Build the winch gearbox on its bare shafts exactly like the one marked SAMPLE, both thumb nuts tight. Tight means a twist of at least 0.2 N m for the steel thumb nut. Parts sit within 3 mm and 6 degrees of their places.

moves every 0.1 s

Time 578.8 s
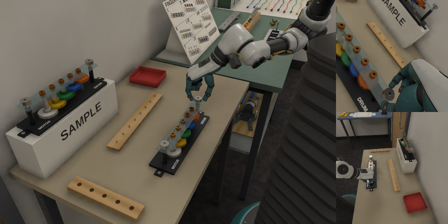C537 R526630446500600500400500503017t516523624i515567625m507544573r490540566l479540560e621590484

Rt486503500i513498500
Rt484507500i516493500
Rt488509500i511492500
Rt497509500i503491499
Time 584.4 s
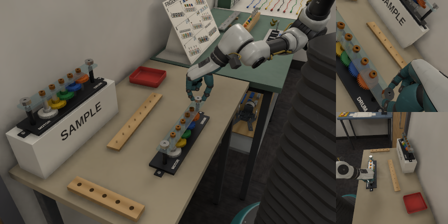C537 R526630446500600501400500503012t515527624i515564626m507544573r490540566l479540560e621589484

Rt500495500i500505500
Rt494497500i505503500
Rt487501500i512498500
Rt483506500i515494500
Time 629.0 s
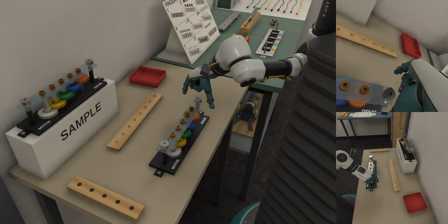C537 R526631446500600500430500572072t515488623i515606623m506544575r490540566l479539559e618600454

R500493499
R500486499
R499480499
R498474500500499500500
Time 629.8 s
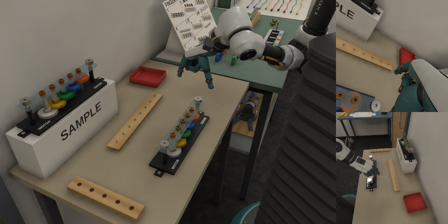C537 R523614446500600500422500562072t515488623i515605624m506544575r490540566l479539559e610599459

R482468500501484499500
R483470499500486500500
R485473499500487500500
R488478499500490500500
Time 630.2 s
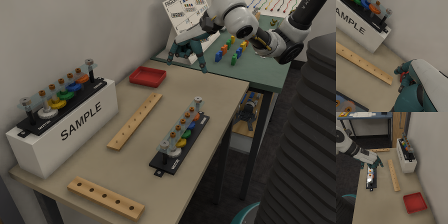C537 R515601447500600501410500543072t515488623i515606624m506544575r490540566l479539559e597595469

R491484499500493500500
R495490498500496500500
hold
R500498498
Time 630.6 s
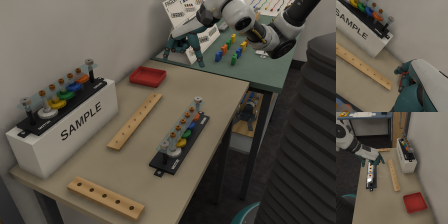C537 R513598447501600501408500538072t515488623i515606624m506544575r490540566l479539559e592592474

hold
hold
hold
hold
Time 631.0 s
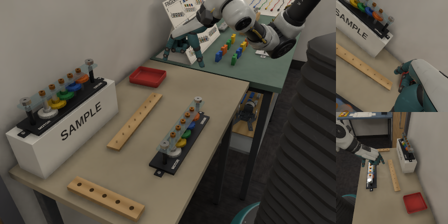C537 R513598447500600500408500538072t515488623i515606624m506544575r490540566l479539559e592592474

hold
hold
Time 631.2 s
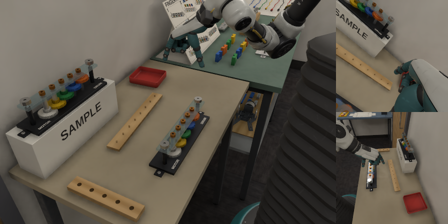C537 R513598447500600501408500538072t515488623i515606624m506544575r490540566l479539559e592592474

hold
hold
hold
hold
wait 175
done
